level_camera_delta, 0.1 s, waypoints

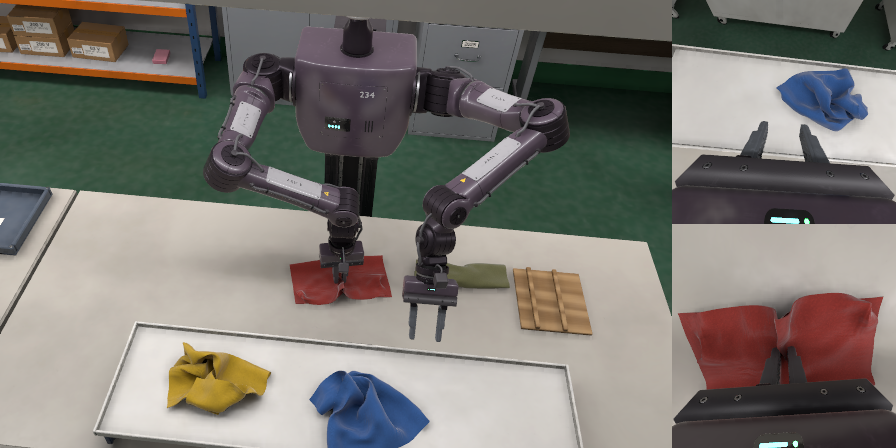R 52 1316 1067, 0 100 0, -99 0 -13, 10. L 227 1126 764, -5 82 -58, -100 0 8, 45. Base. Camera 2130, 2 72 69, 100 -3 0

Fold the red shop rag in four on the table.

R499503501500501501498 L500500499500500500500 B500500500
